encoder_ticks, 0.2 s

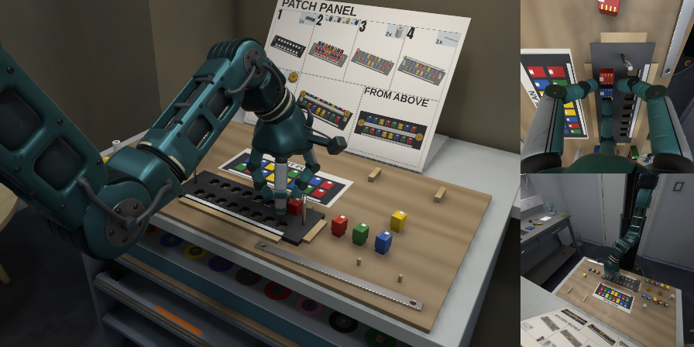R joints 29 21 97 -19 -82 -154, 470 -256 38, 0 -1 -100, -53 85 -1, 34, tips 0 -26 152, 22 13 152, -22 12 153. Torso joints 709. Base. Camera -178 -289 464, 86 9 -51, 10 -99 0
2376,2285,3150,1833,1118,296,34,0,-26,152,22,13,152,-22,12,153,709,0,0,2048

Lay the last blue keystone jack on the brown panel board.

2376,2285,3151,1833,1118,296,28,0,-21,152,18,11,152,-18,9,153,709,0,0,2048
